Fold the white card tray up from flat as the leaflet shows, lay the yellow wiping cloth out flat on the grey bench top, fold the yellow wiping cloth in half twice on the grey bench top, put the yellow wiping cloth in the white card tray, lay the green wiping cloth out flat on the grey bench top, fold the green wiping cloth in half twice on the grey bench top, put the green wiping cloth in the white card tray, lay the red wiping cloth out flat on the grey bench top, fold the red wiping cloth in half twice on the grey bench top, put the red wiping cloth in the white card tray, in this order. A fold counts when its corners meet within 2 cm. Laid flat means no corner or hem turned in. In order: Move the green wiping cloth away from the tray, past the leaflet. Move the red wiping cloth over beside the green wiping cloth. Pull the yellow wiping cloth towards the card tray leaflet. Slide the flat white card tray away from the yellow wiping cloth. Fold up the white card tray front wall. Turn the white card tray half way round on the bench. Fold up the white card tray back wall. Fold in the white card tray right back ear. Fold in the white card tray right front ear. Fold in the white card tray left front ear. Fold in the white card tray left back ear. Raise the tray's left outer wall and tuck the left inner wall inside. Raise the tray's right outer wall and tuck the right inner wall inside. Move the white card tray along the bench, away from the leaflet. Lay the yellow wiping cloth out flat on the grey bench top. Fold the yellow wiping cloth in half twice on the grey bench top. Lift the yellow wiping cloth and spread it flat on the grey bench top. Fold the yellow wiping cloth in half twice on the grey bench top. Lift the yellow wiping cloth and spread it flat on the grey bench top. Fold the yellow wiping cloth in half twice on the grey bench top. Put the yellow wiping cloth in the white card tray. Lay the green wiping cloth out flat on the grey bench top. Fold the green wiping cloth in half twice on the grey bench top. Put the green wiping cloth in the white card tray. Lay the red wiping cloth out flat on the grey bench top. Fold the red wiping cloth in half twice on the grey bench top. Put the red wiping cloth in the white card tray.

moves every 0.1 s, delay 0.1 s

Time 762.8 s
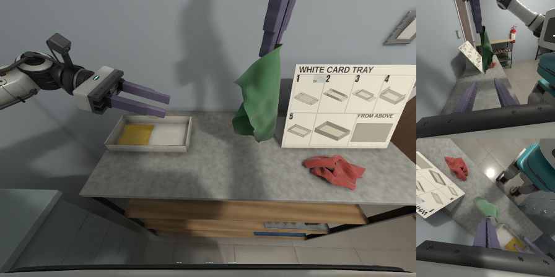C549 R531522325499600497417498445002e583486279 L477554328595532499499500400050e374536260 E500549

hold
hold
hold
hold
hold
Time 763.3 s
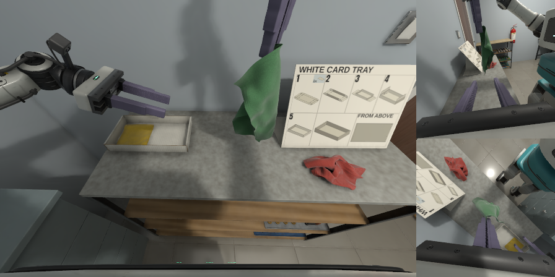C549 R531522325499600497417498445002e583486279 L477554328595532499499500400050e374536260 E500549

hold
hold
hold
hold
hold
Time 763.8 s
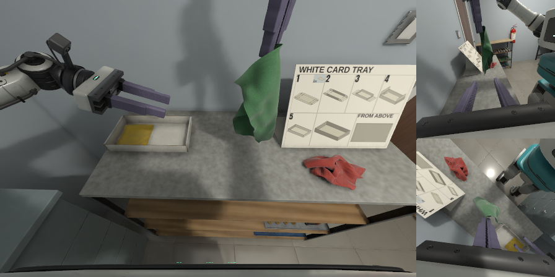C549 R531522325499600497417498445002e583486279 L477554328595532499499500400050e374536260 E500549

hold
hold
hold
L510490498501500502500
L520481496501500503500
L524478496500500504500
